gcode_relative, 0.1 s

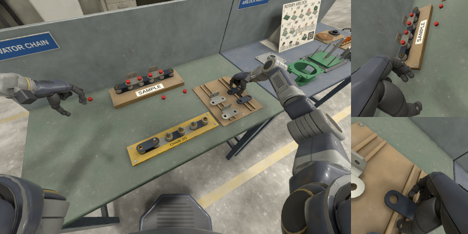R 696 -341 876, 0 0 -100, 89 45 0, 32, tips 15 14 124, 15 79 125, 6 43 74, -10 40 66, -21 39 59. L 433 368 1042, 0 0 -100, -90 43 0, 49, tips 15 -15 124, 24 -79 126, 6 -79 126, -10 -40 66, -21 -39 60. Base. Head 0 54. Camera 107 0 1435, 58 0 -81, 0 -100 0

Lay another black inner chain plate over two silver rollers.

T1 G91 G1 X0.0 Y0.0 Z0.0 A0.0 B0.0 C0.0 S31.3
T1 M100 (thumb) 0.0 2.5 0.0
T1 M100 (index) 0.0 -1.5 0.1
T2 G91 G1 X0.0 Y0.0 Z0.0 A0.0 B0.0 C0.0 S49.3
